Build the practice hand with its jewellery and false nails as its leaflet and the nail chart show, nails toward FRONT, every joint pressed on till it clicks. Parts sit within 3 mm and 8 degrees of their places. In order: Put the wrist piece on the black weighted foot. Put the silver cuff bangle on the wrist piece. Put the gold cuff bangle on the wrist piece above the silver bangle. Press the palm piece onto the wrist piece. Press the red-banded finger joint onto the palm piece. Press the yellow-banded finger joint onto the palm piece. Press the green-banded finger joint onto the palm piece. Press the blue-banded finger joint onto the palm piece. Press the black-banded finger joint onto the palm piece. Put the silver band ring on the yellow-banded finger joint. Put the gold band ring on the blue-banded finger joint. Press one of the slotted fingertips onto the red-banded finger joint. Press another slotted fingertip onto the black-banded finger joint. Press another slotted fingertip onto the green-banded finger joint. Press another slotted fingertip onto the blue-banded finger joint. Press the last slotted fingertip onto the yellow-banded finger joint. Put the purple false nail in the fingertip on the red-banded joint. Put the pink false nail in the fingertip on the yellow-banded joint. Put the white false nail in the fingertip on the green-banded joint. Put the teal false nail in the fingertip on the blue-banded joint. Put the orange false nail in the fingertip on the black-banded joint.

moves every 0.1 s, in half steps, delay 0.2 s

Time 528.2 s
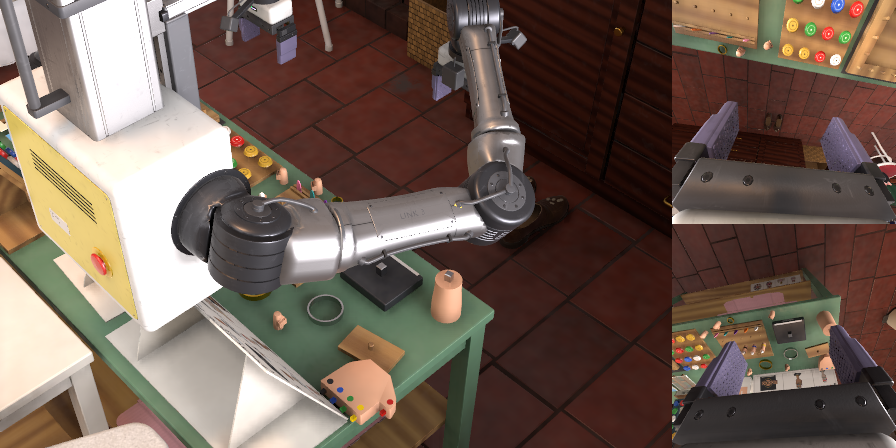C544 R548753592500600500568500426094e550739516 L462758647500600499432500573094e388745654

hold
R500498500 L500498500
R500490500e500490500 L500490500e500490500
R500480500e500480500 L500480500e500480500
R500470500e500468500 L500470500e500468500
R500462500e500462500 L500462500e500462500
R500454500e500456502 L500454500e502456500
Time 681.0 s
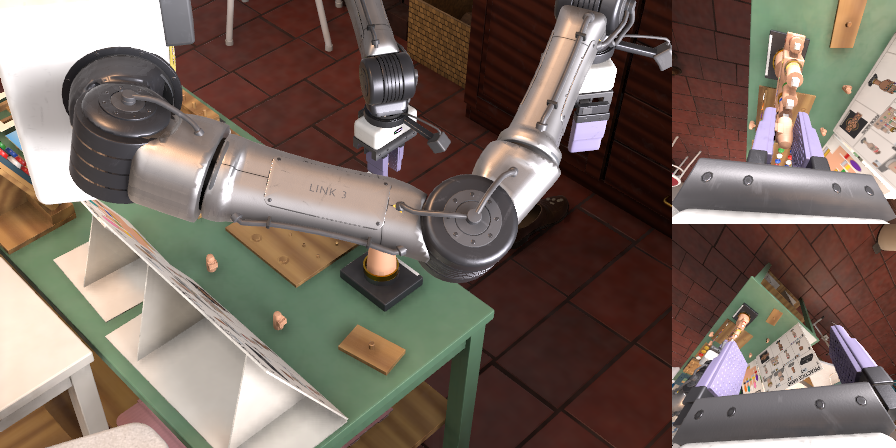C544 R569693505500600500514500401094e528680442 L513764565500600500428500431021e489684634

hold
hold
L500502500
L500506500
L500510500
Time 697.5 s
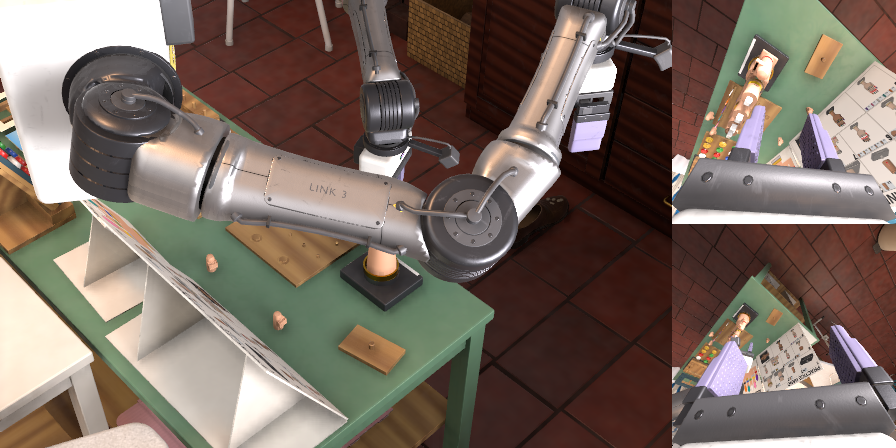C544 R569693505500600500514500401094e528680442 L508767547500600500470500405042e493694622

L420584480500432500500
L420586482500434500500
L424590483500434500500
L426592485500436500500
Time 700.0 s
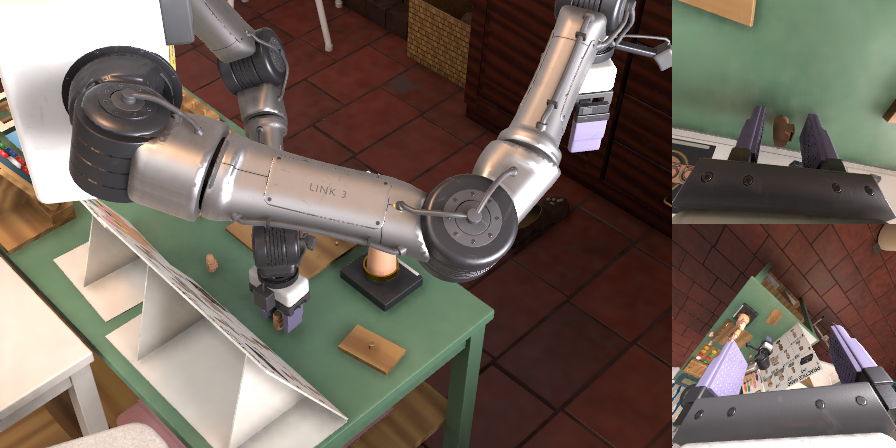C544 R569693505500600500514500401094e528680442 L468827537500600500576500435042e458739608

L500500500500500500464
hold
hold
hold
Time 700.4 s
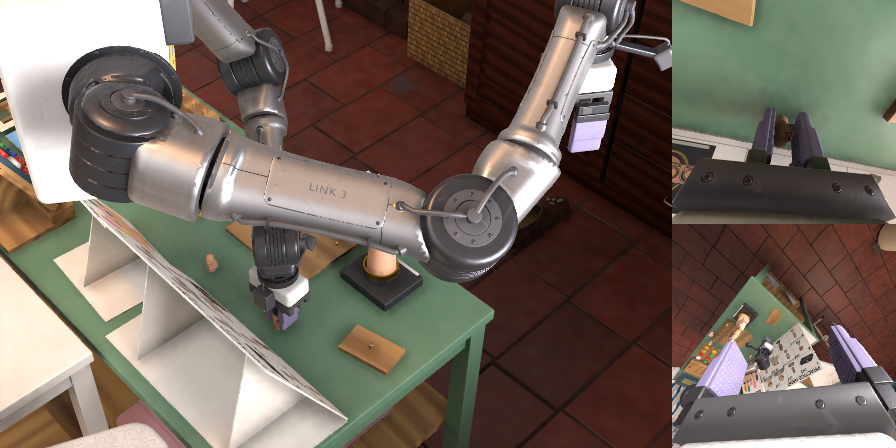C544 R569693505500600500514500401094e528680442 L468827537500600500576500435021e458739608

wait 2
L502486500
L504468502500498500500
L517450508500486500500
L532436517500470500500e513478533
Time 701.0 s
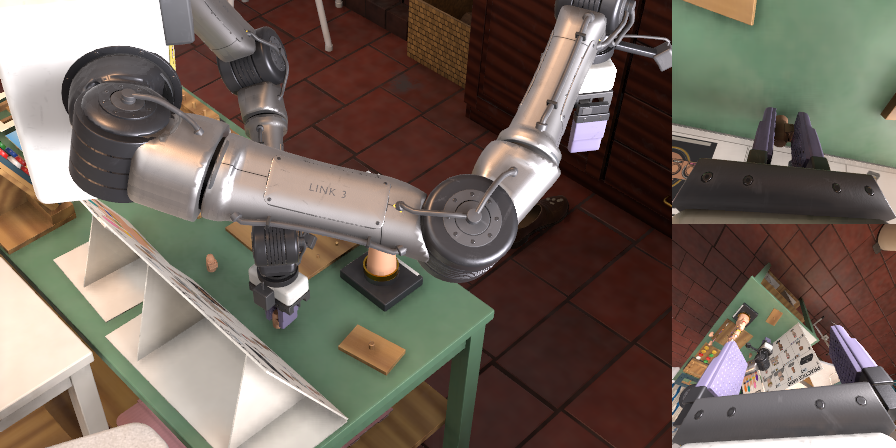C544 R569693505500600500514500401094e528680442 L468824537500600500576500435021e458738609

L549420525500456502500
L561408530500448502500
L564400534500442500500
L562398534500442500500
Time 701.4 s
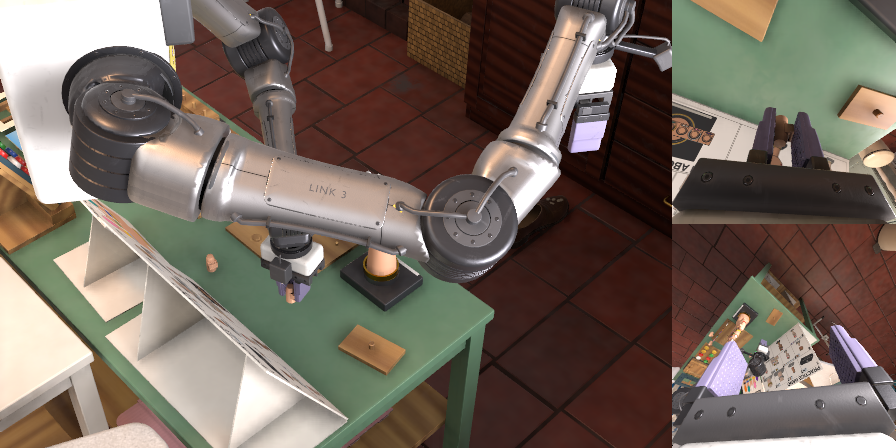C544 R569693505500600500514500401094e528680442 L477807542499600500592500460021e460733618

L564398536502442500500
L566400536502440500500
L568398534500440500500
L566398534500442502500
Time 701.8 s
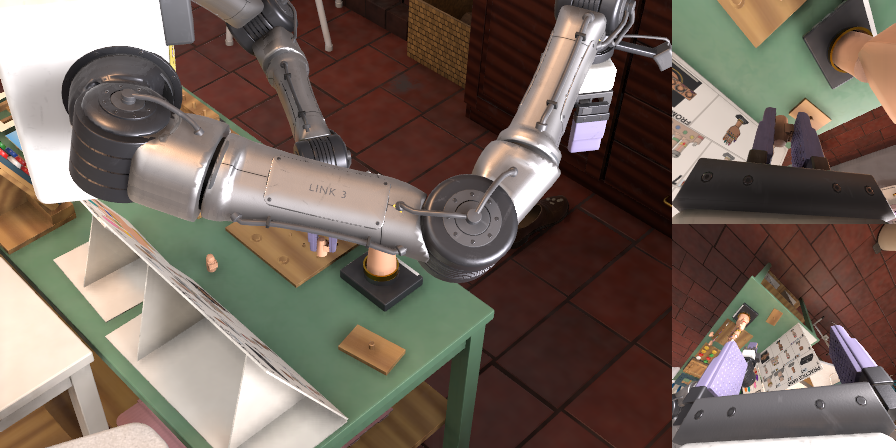C544 R569693505500600500514500401094e528680442 L491786549500600500600500502021e462727626

L568398536500440502500
L568406537500438500500
L566424536500438500500
L559450532500444500500
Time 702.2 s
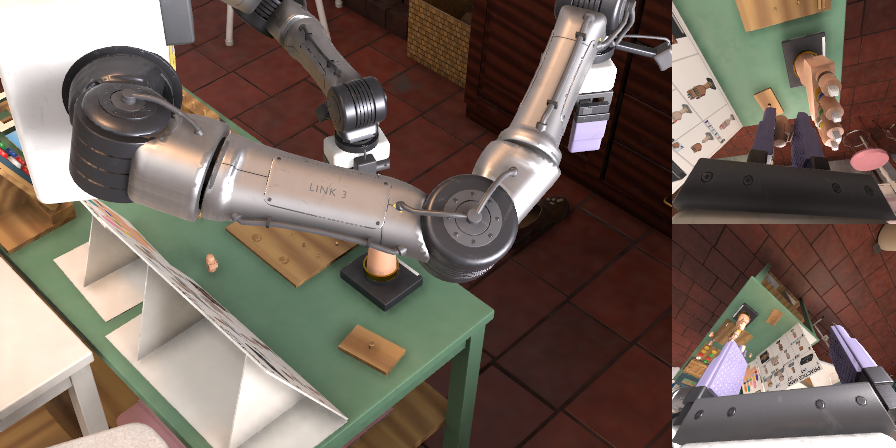C544 R569693505500600500514500401094e528680442 L505765557499600500590501544021e466721630

L540486522502462500500
L519514510502482500500
L506518501
hold
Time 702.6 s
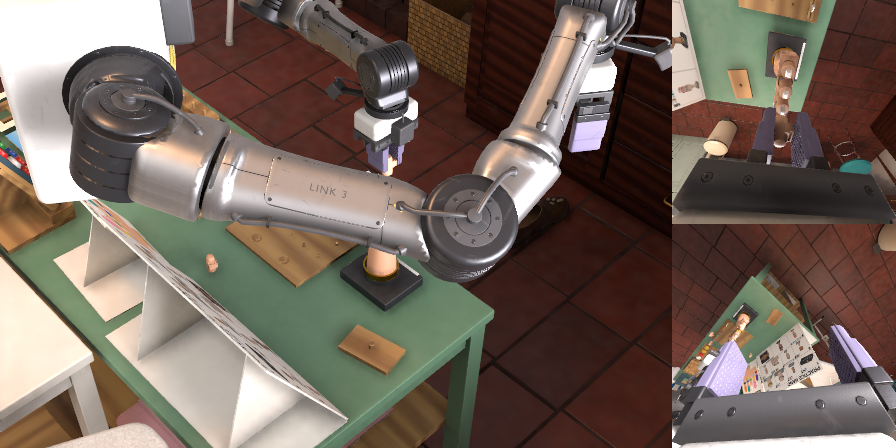C544 R569693505500600500514500401094e528680442 L514760562499600500573500568021e467719630

hold
hold
L498504500498498500500
L498508500
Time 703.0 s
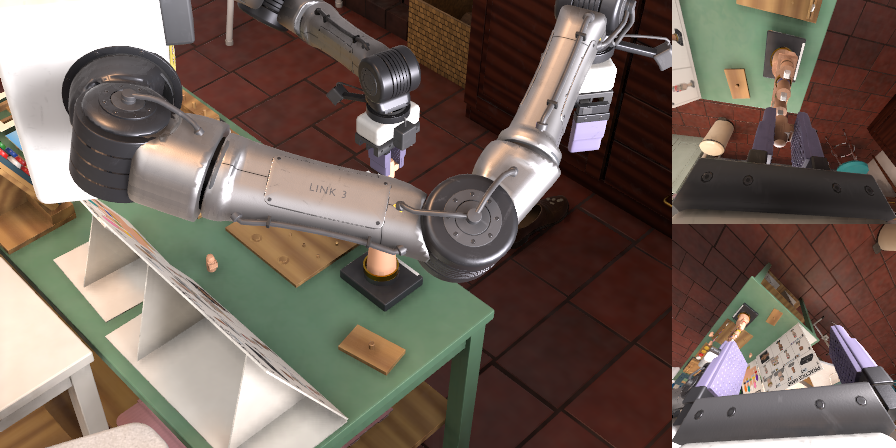C544 R569693505500600500514500401094e528680442 L514761562499600500573500568021e467720629

L500510500
L500510500
L500510500
L500508500
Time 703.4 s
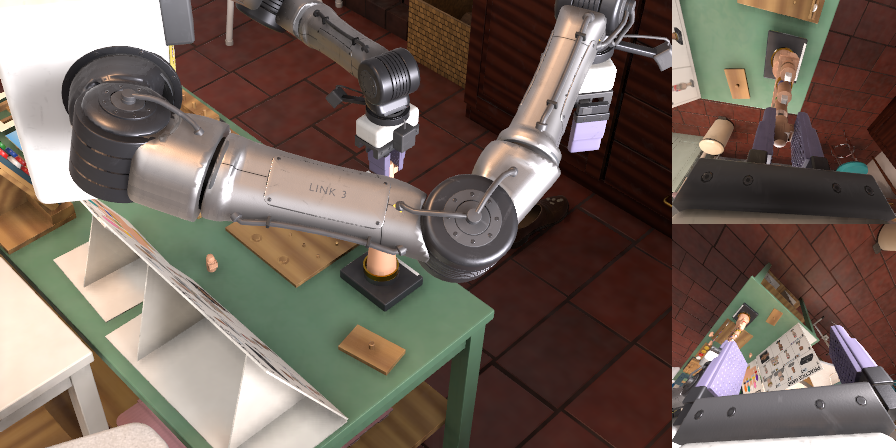C544 R569693505500600500514500401094e528680442 L514763562499600499572501569021e466720629

L500506500
hold
hold
hold
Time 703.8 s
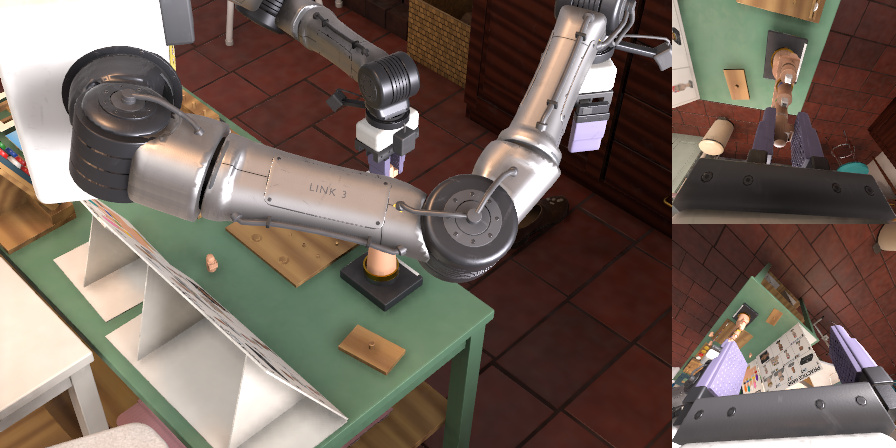C544 R569693505500600500514500401094e528680442 L514764562499600499572501569021e466721629

L500502500
L500506502
L500510502
L498512500
L498510500
L496512500
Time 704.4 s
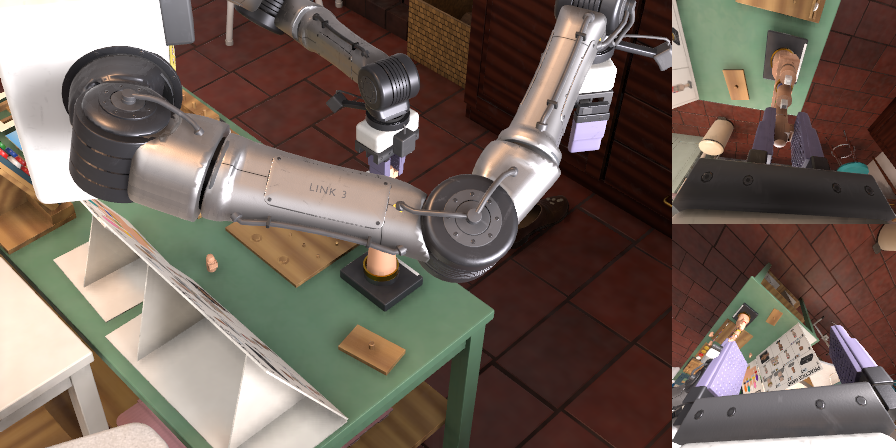C544 R569693505500600500514500401094e528680442 L514765562499600499572501569021e466721629

L496514500500498502500
hold
L496512500
L496508500
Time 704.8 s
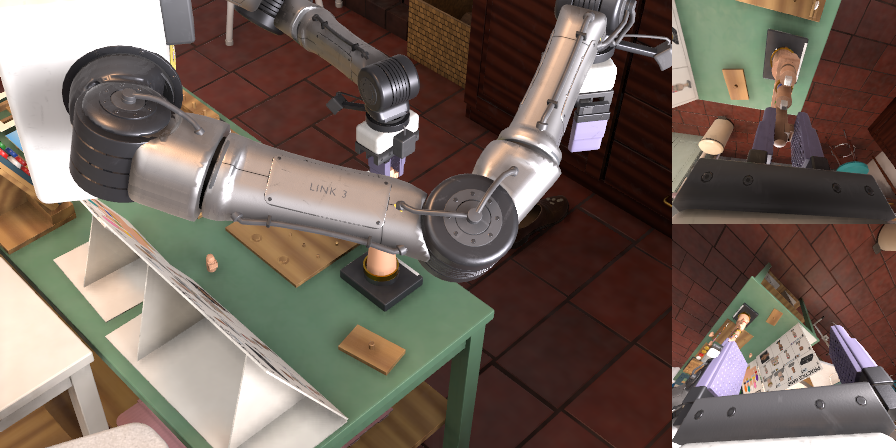C544 R570693505500600500514500401094e528680442 L515765562500600499572501569021e466721629

L498506500
hold
L498504500
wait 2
L498498502
L498492502
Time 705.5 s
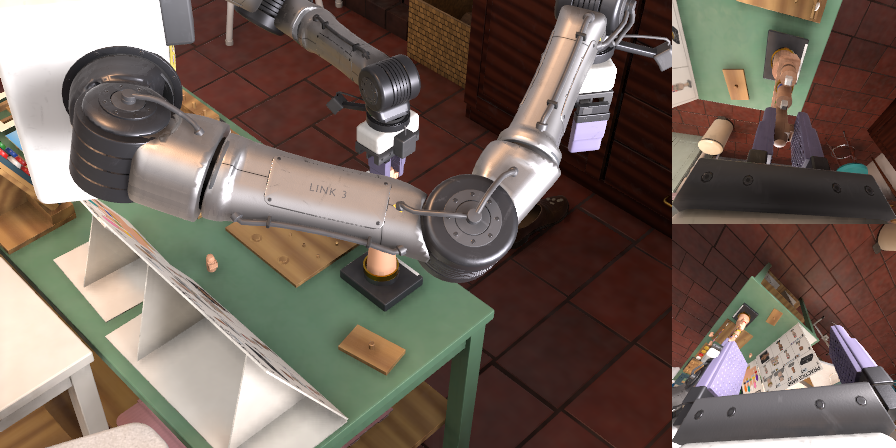C544 R569693505500600500514500401094e528680442 L514765562499600499572501570021e466721629

L500486500
L500480500
L498474502
L495470509
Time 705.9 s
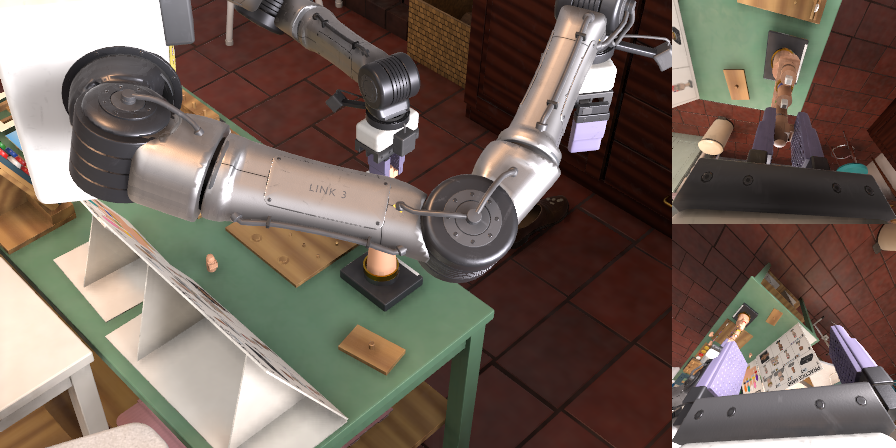C544 R569693505500600500514500401094e528680442 L514763562499600499572501570021e466720629

L486480517
L476496524e483486528
L480512520
L493522509
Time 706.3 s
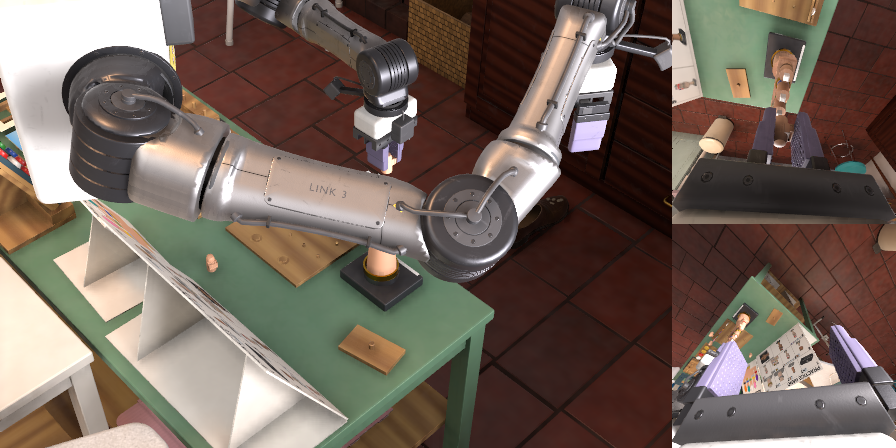C544 R570693505500600500514500401094e528680442 L512759565499600499572501570021e464718633

L500518500
hold
hold
L500504500
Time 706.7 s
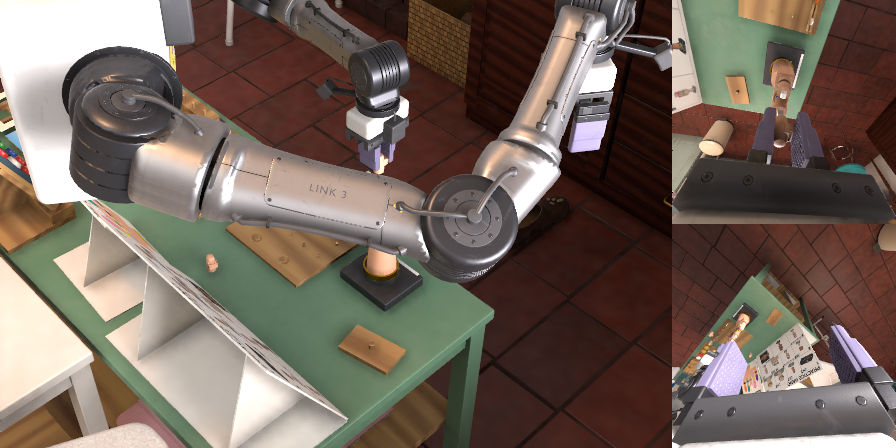C544 R569693505500600500514500401094e528680442 L510762567499600499572501570021e463718634

L500508498500502500500
L500510498
L500510500
L500510500
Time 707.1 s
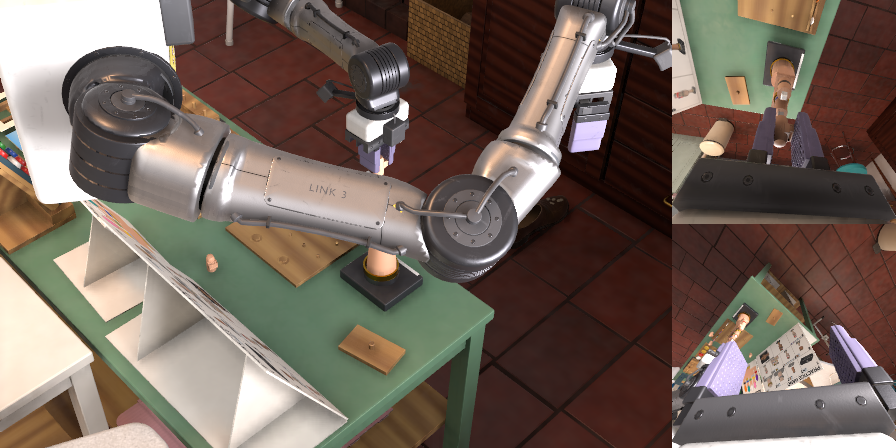C544 R569693505500600500514500401094e528680442 L510763566499600499573501569021e463719634

L498508500
hold
L500502500
hold
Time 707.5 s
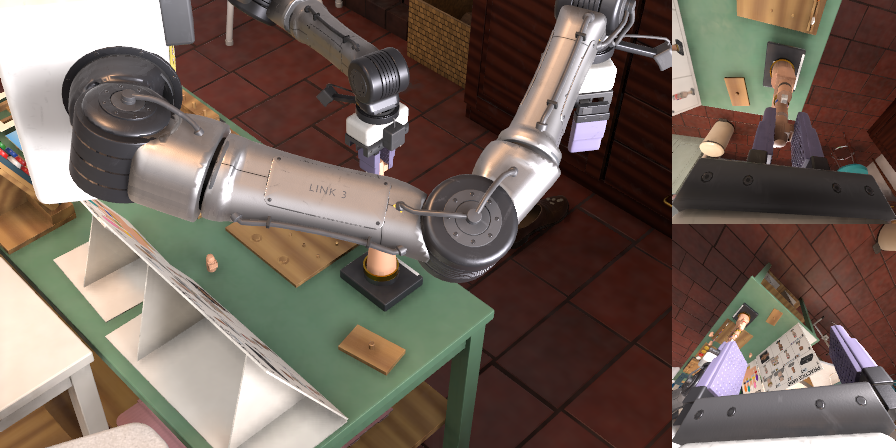C544 R569693505500600500514500401094e528680442 L510765566499600499572501569021e462719634

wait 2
L500504500
L500508500
L500510500
L500510500
L498510500
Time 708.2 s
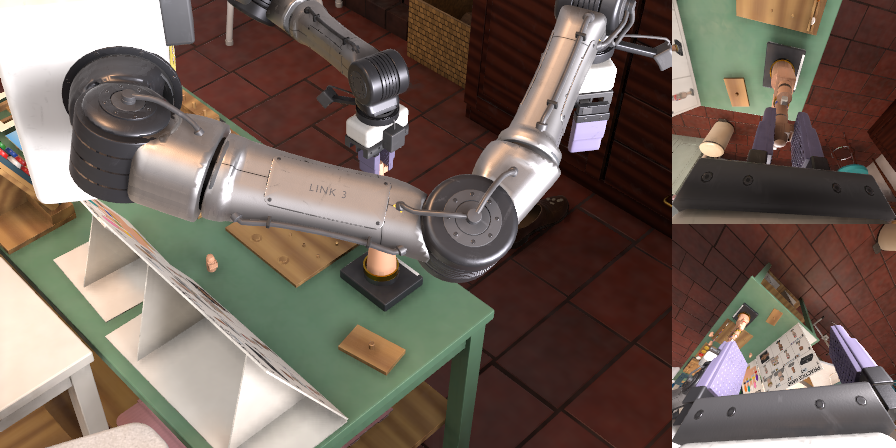C544 R569693505500600500514500401094e528680442 L510766566499600499572501569021e462720633

L498514500
hold
L496514500
L496510500
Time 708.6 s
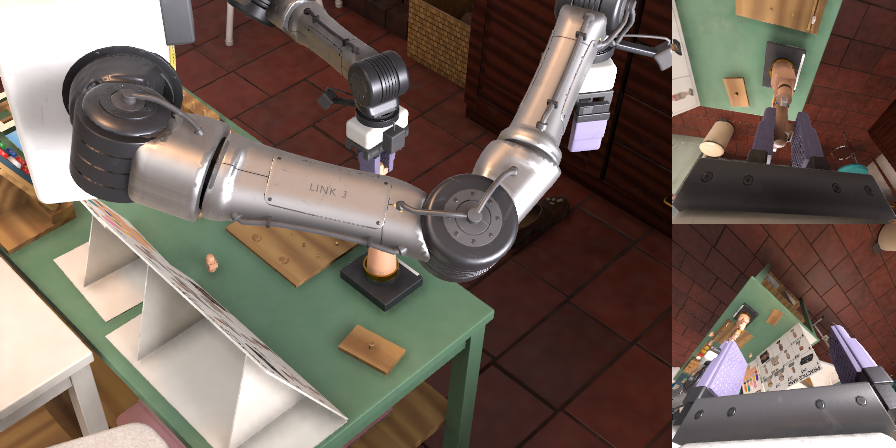C544 R570693505500600500514500401094e528680442 L511766566499600499573501569021e462720633

L498508500
L498506500
L498504500
hold
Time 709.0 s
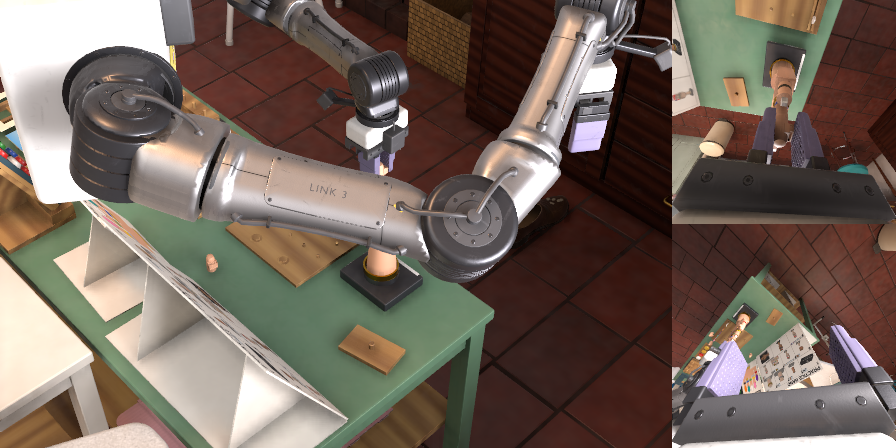C544 R569693505500600500514500401094e528680442 L510766566499600499572501569021e462720633

hold
L500496502
L500488502
L500482500
L502478498
L511470489
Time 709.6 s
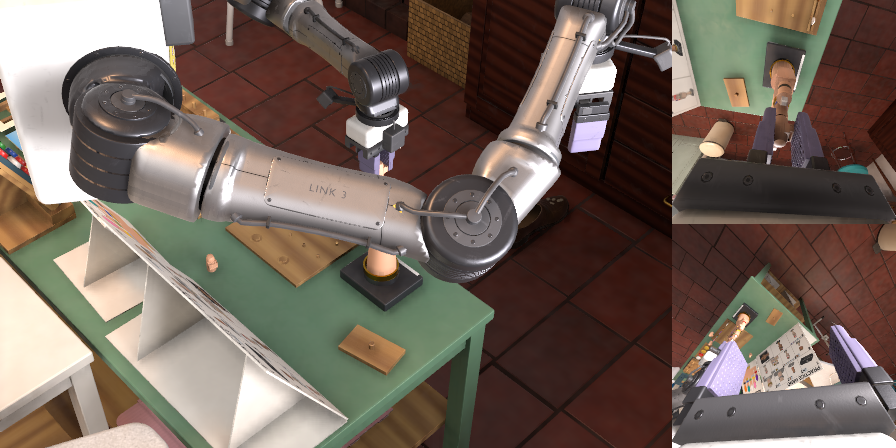C544 R569693505500600500514500401094e528680442 L510765567499600499572501569021e462719634

L522466478
L535478464
L540496456
L529516467
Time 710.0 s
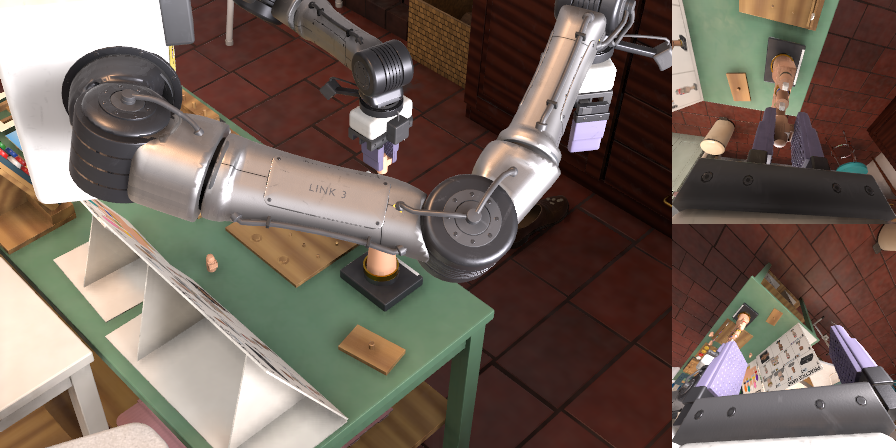C544 R569693505500600500514500401094e528680442 L514759563499600499572501569021e468719630

L515526484
L502522498
hold
hold
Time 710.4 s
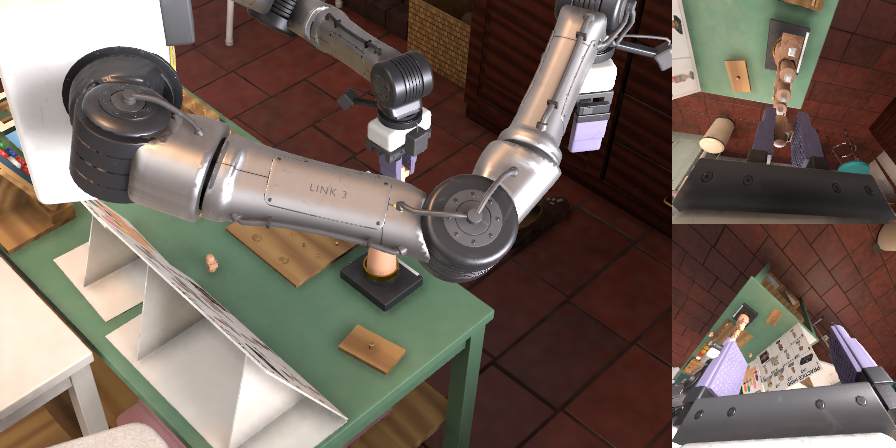C544 R569693505500600500514500401094e528680442 L519762558499600499572502569021e471721625

hold
L498504500502498500500
L496508500
L496508500
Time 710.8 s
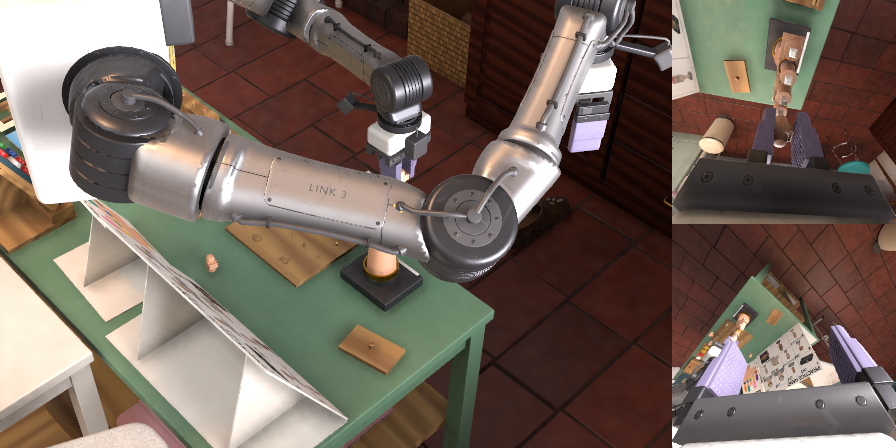C544 R569693505500600500514500401094e528680442 L519763558499600500572501569021e471721625

L500508500
L502508500
L500508500
L498506500
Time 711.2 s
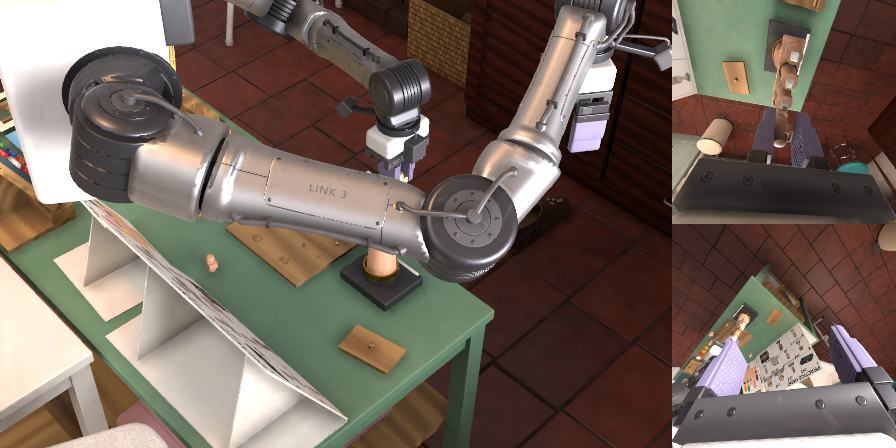C544 R569693505500600500514500401094e528680442 L518765558499600500572501570021e471721625

hold
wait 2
L500502500
L500506500
L500510500
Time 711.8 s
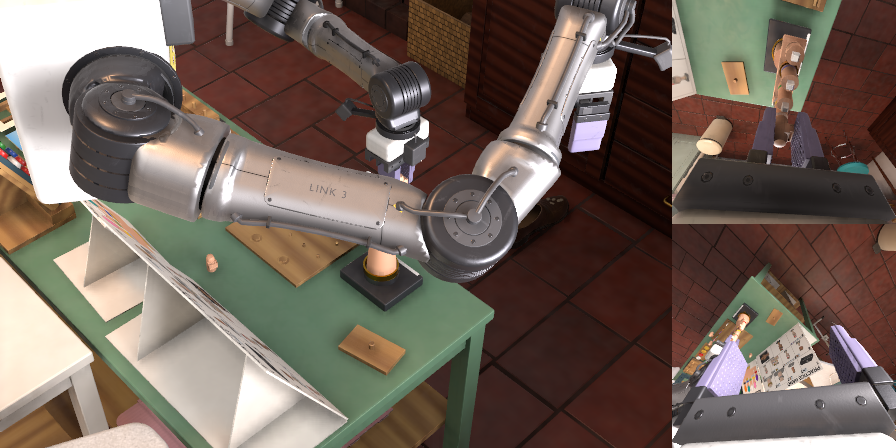C544 R569693505500600500514500401094e528680442 L518765558499600500572501570021e470722625

L500512500
L498512500
L496512500
L496514500
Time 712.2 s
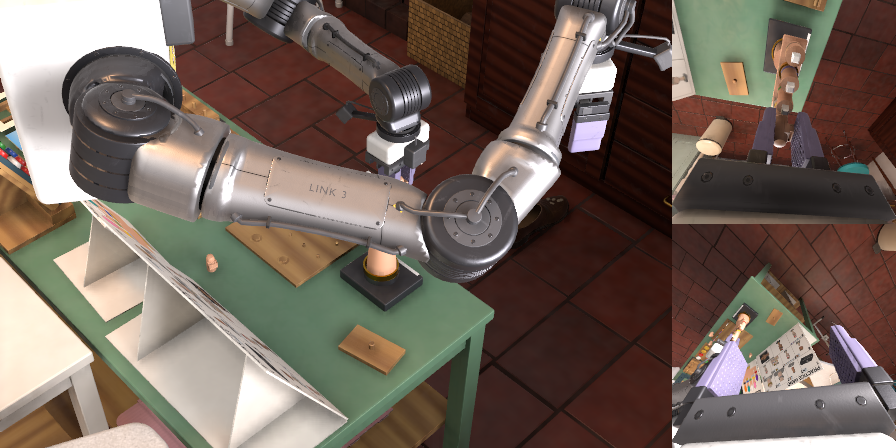C544 R569693505500600500514500401094e528680442 L518767558499600500572501570021e470722624

hold
L496512500
L496508500
L496506500
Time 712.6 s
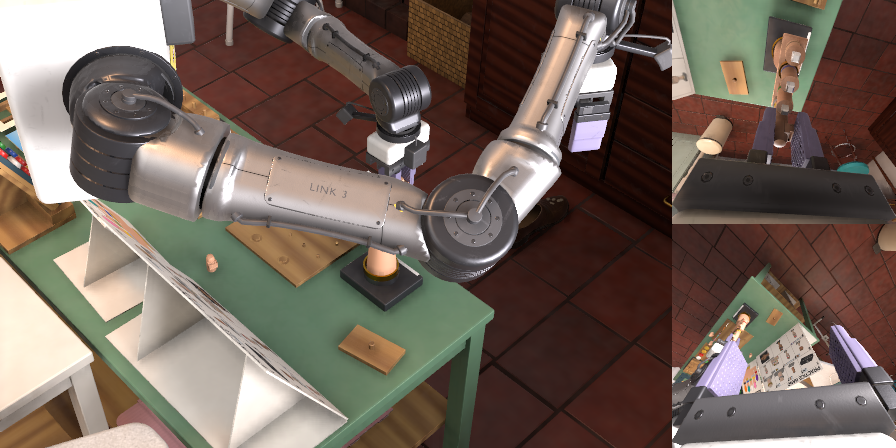C544 R570693505500600500514500401094e528680442 L518767558499600500572501570021e470722624

L498504502
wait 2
L498498500
L498490500
L498484500
L500480502
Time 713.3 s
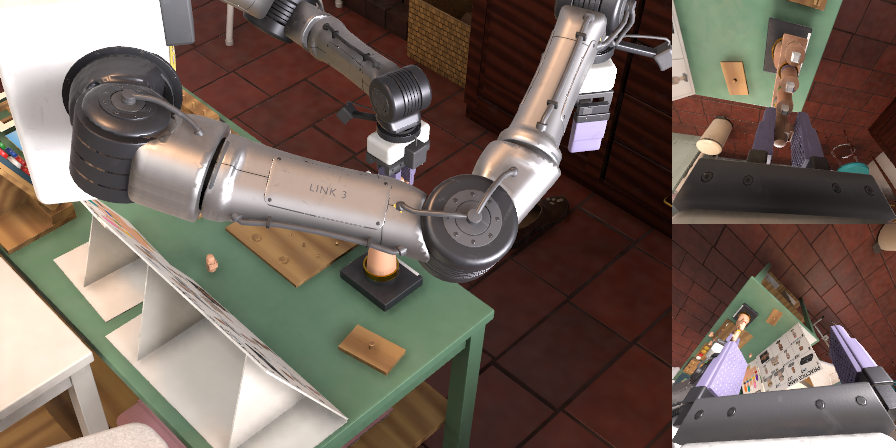C544 R569693505500600500514500401094e528680442 L518767558499600500572501570021e470722624

L498474504
L493466511
L473470531
L453484551
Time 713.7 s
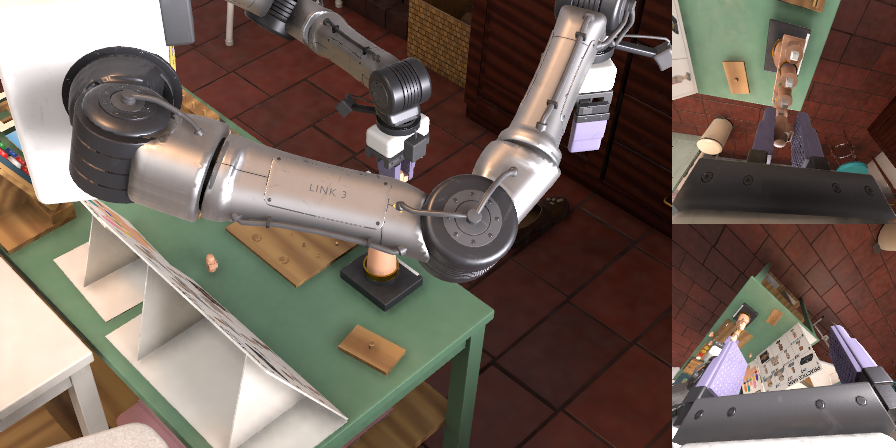C544 R569693505500600500514500401094e528680442 L518762558499600500572501570021e471720626

L445506558
L455522551
L475530531
L489528511
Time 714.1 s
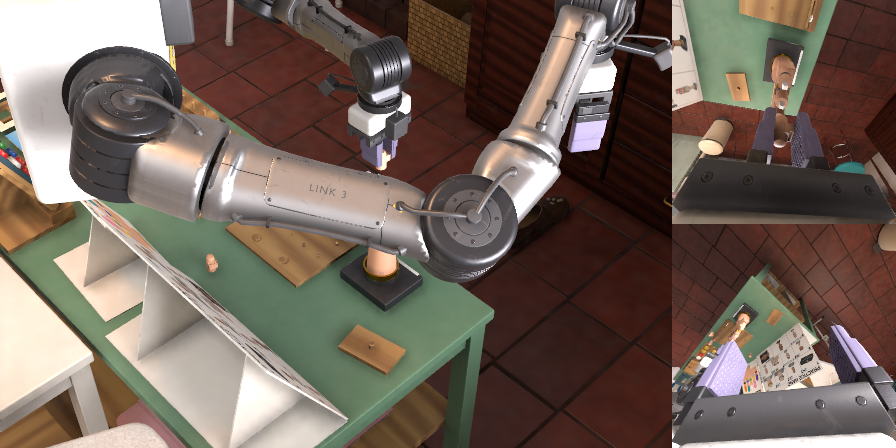C544 R569693505500600500514500401094e528680442 L509760568499600500572501570021e460717637

L498518500
hold
hold
hold
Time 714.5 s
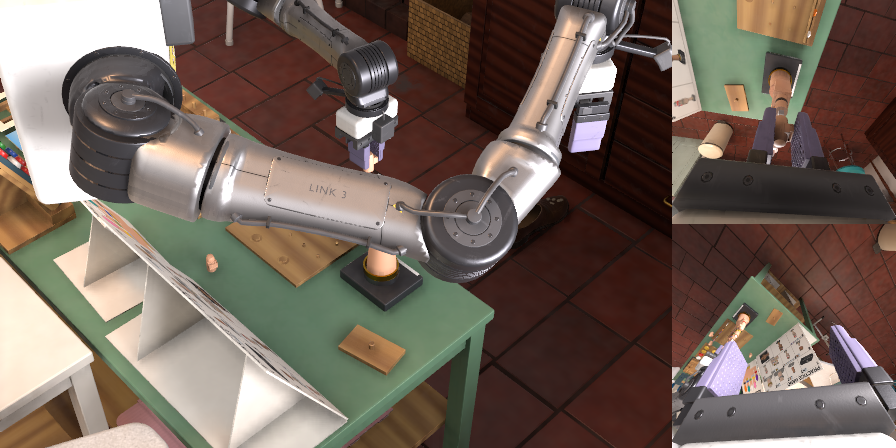C544 R569693505500600500514500401094e528680442 L506765571499600500572501569021e458718637

L500504500498502500500
L498508500
L498508502
L500508500
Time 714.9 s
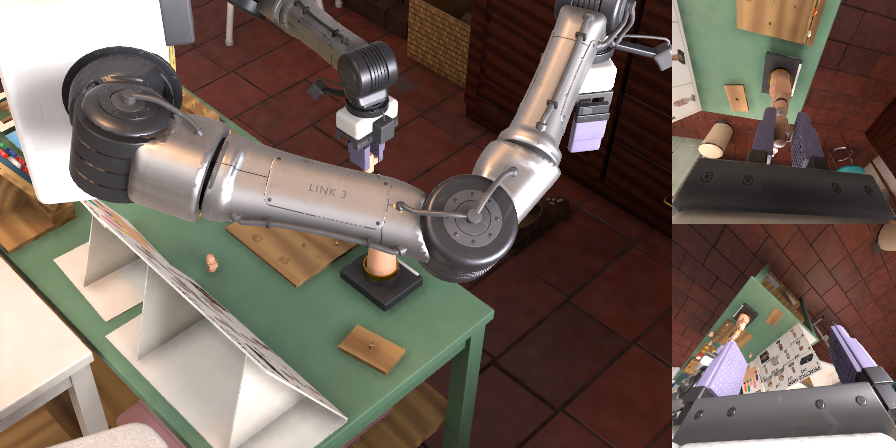C544 R569693505500600500514500401094e528680442 L506765571499600499572501569021e458718638

L500508500
L500508500
L500506500
hold
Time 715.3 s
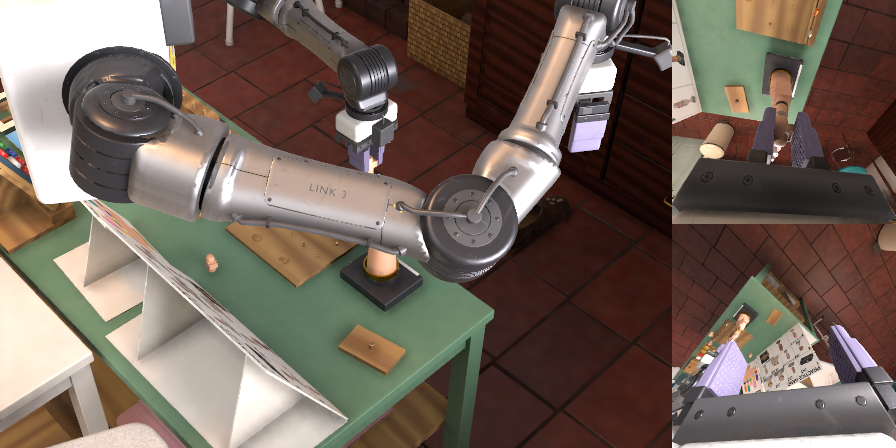C544 R569693505500600500514500401094e528680442 L506767571499600499572501569021e457719637

hold
L500506500
L500510500
L500514500
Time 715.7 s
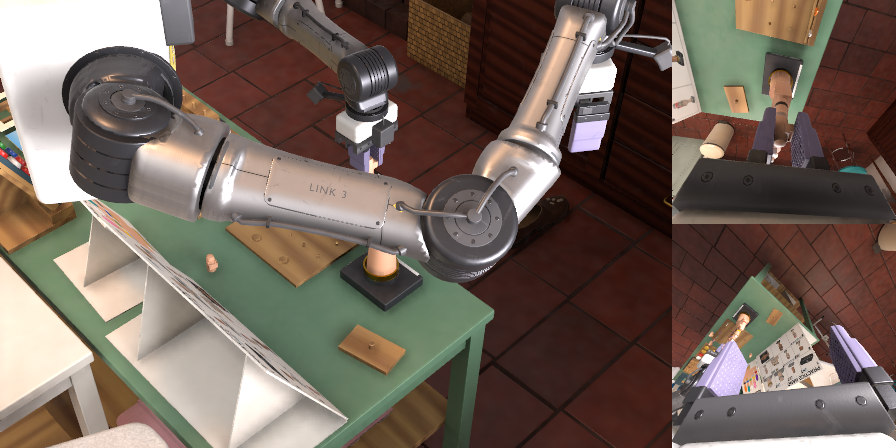C544 R569693505500600500514500401094e528680442 L506767571499600499573501569021e457719637

L498516500
L496516500
L496518500
L496516500
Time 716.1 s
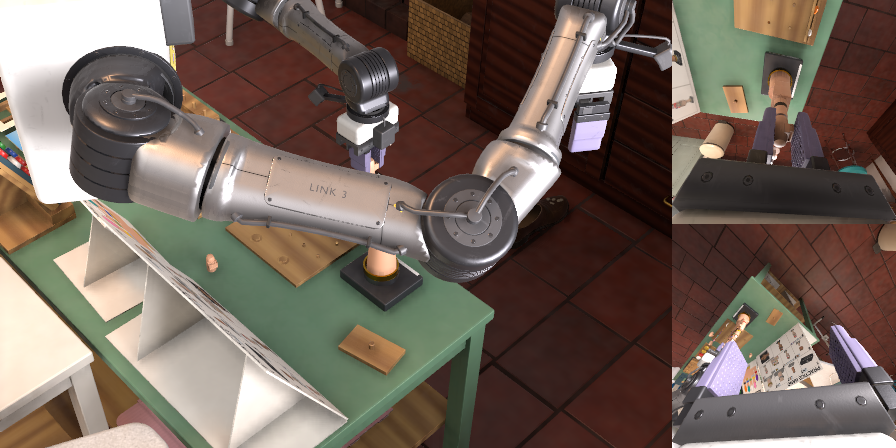C544 R570693505500600500514500401094e528680442 L507768571499600499573501569021e457719637

L496514500
L496512500
L496508500
L498506500
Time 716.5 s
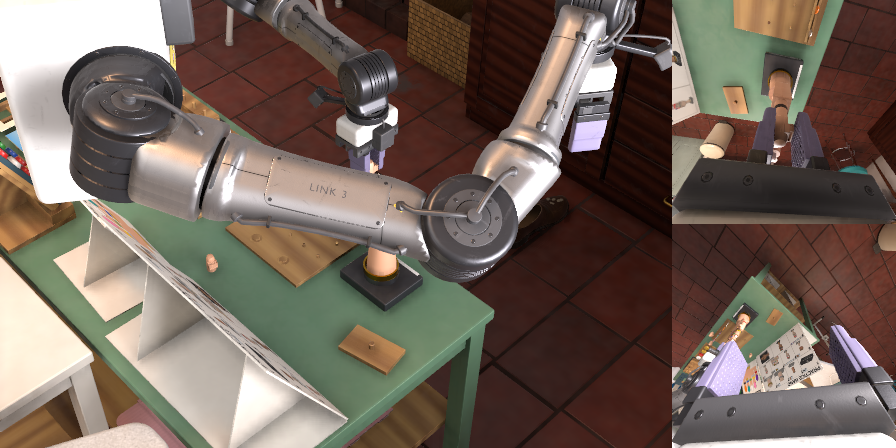C544 R570693505500600500514500401094e528680442 L506769571499600499573501569021e457719637

hold
L500504500
hold
hold
L500500500500500500500
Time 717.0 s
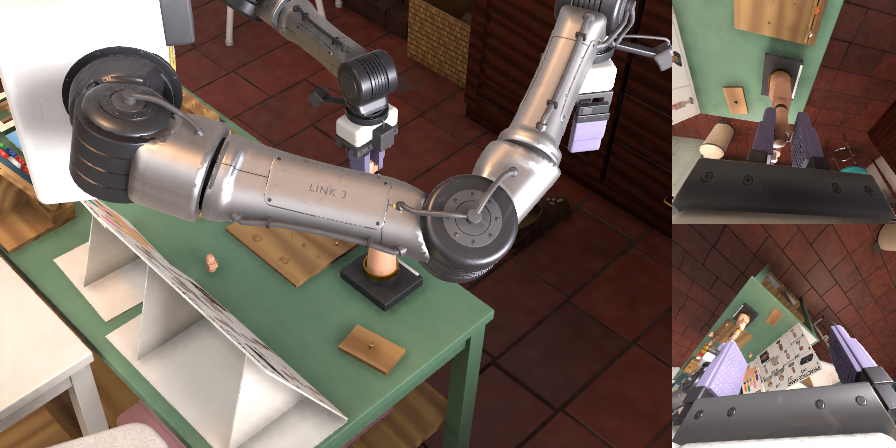C544 R569693505500600500514500401094e528680442 L506769571499600499573502569021e457719637

hold
hold
hold
L500500500500500500515
L500500500500500500513
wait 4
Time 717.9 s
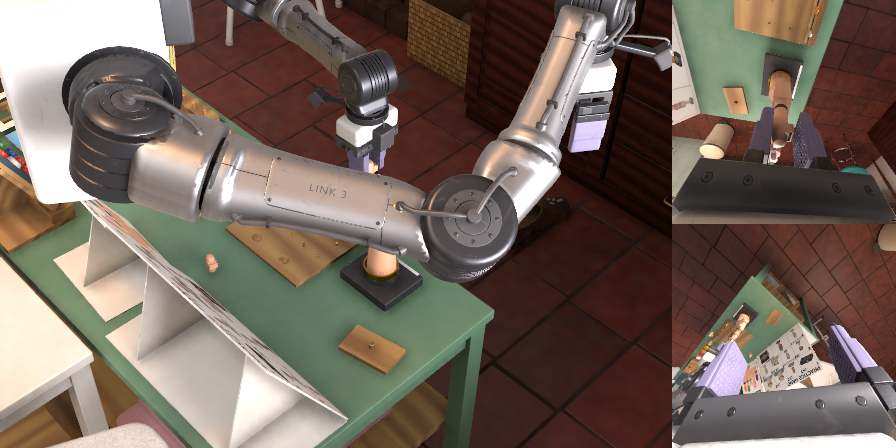C544 R569693505500600500514500401094e528680442 L506769571499600499573501569034e457719637

hold
hold
hold
hold
hold
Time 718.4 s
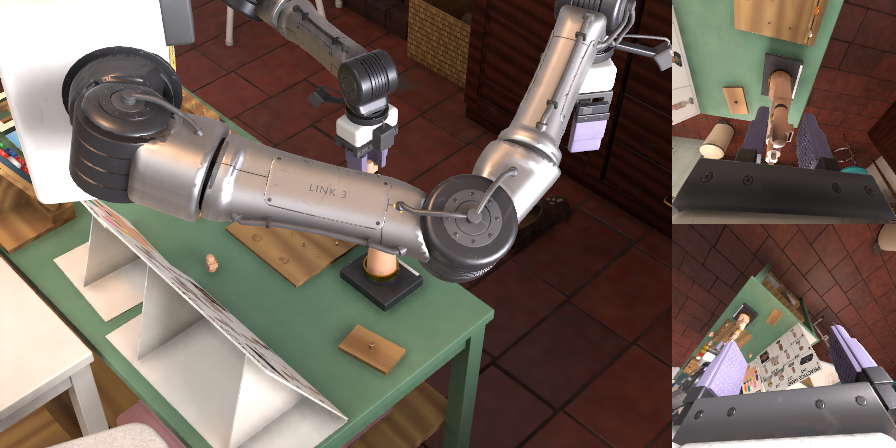C544 R569693505500600500514500401094e528680442 L506769571499600499573501569034e457719637

L498476500
L492454501500504500508
L466450501500524500500
L434468501500548500500
L413512499500560500500
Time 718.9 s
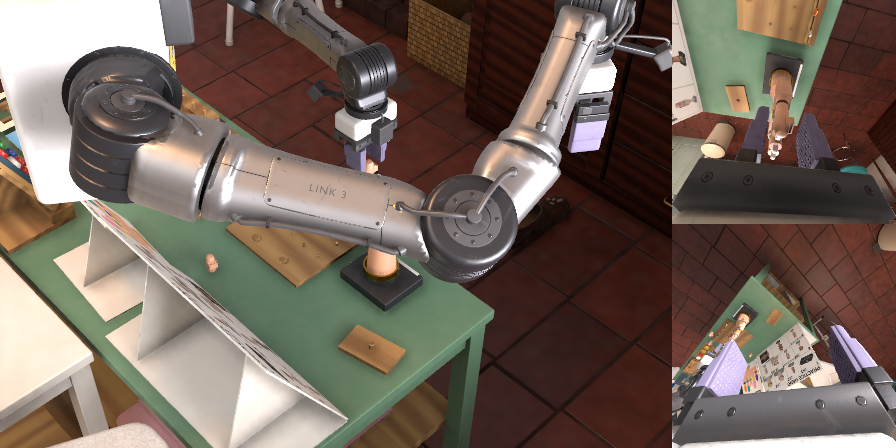C544 R570693505500600500514500401094e528680442 L505763571499600499575501567035e457716639

L411554499500562500500
L411574497500562500500
L409576499500562500500
L409576499500562500500
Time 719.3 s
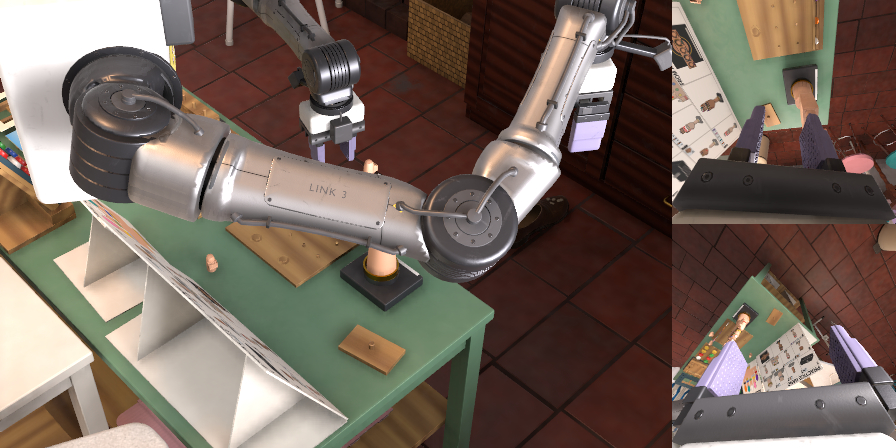C544 R569693505500600500514500401094e528680442 L487767571499600500596501529042e449716644

L409576499500562500500
L409576497500562500500
L411576497500562500500
L409576497500562500500
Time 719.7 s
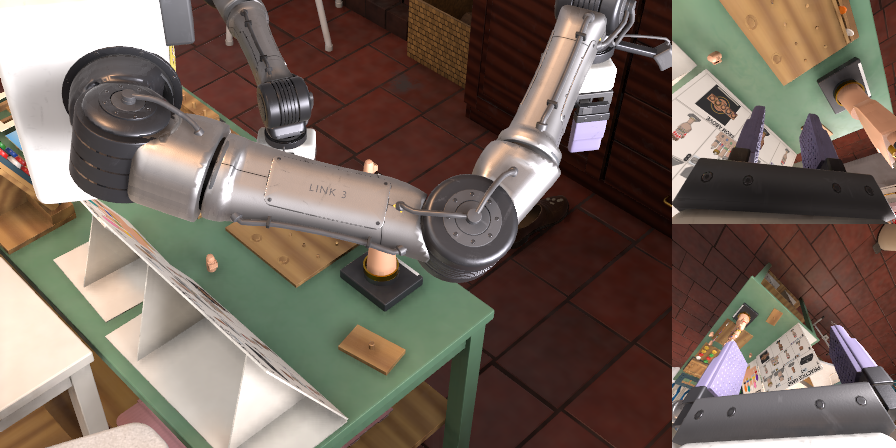C544 R569693505500600500514500401094e528680442 L468784570499600500599501483042e440718645

L409576499500562500500
L409576499498562500500
L413574499498560500500
L419570498500556500500e492522481
